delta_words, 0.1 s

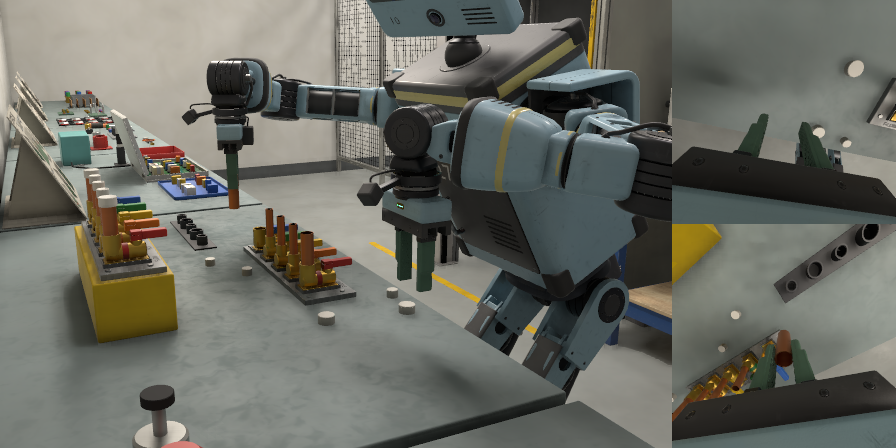R -215 263 1380, -1 100 0, -8 0 100, 21. L 107 317 924, 0 100 0, -42 0 91, 44. Base. Camera 408, 0 25 97, 100 1 0

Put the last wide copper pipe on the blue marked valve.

R right 35 down 2 near 27 tipaway 0 close 5 L right 0 B500500500
